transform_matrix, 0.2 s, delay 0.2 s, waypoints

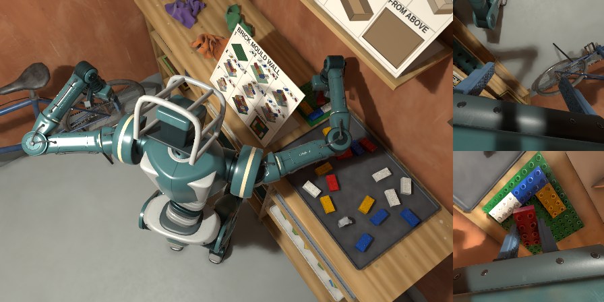R 522 -406 82, 1 1 -100, -39 92 0, 31. L 200 424 117, 0 0 -100, 0 100 0, 110. Base. Camera -392 -274 1320, 40 13 -91, 29 -96 0
right matrix: -0.921 -0.390 0.007 0.522 -0.390 0.921 0.007 -0.406 -0.009 0.004 -1.000 0.082; gripper: 0.031
left matrix: -1.000 0.001 0.004 0.200 0.001 1.000 0.000 0.424 -0.004 0.000 -1.000 0.117; gripper: 0.110
base: 0.000 0.000 0.000

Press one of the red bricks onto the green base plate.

right matrix: -0.844 -0.537 0.006 0.523 -0.537 0.844 0.013 -0.376 -0.012 0.008 -1.000 0.080; gripper: 0.023
left matrix: -1.000 0.000 0.000 0.200 0.000 1.000 0.000 0.424 0.000 0.000 -1.000 0.117
